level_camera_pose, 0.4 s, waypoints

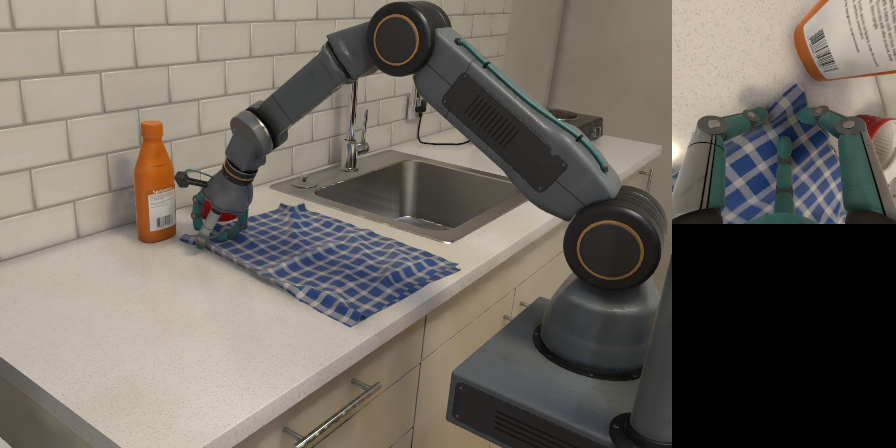R -220 480 1164, -41 88 25, 20 -18 96, 39, tips 0 -29 147, 24 14 146, -22 13 145. Camera 1412, 2 36 93, 100 -5 0
R445620541459588525520482596039t500500500i500500500m500500500

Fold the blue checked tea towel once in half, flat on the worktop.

R447620541455587518521490597002t500516495i482489493m516490493
